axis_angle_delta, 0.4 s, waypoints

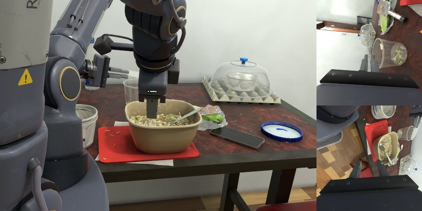R 274 140 984, 11 53 -84, 17 82 54, 46. L 265 664 898, 95 24 -19, -18 -6 -98, 8. Camera 165 -422 1201, 20 91 -36, 98 -19 5

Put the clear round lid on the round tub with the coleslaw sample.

right position: 0.0 0.0 0.0
left position: 0.1 0.1 -0.2; rotation: -0.02 -0.61 0.79 1.1; gripper: 0.0
